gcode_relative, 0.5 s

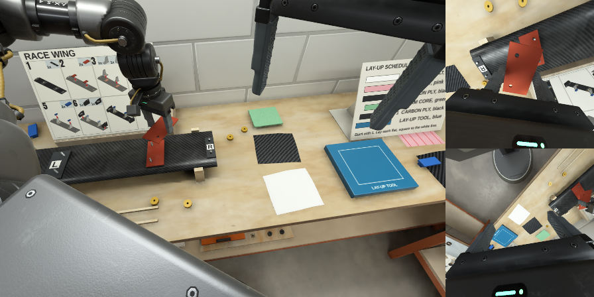R 317 25 541, 0 0 -100, 0 100 0, 110. L 440 402 213, 0 -1 -100, -3 100 -1, 57. Base. Head 26 52. Camera 119 34 678, 55 27 -79, 44 -90 0

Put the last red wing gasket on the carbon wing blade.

T2 G91 G1 X0.0 Y0.0 Z0.0 A0.0 B0.0 C0.0 S48.3
M100 (base) 1.3 0.2 15.4
